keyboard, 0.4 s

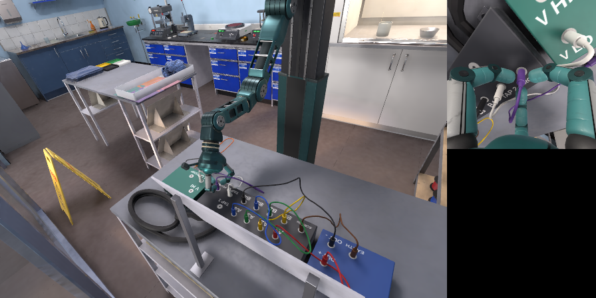R -99 609 583, 3 100 -4, 34 3 94, 24, tips 0 -19 136, 18 10 136, -18 10 137. Base. Camera 1503, -7 60 79, 99 12 0

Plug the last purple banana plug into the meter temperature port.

> d1 r49 w16 i1 q2 j2 index -1 0 0
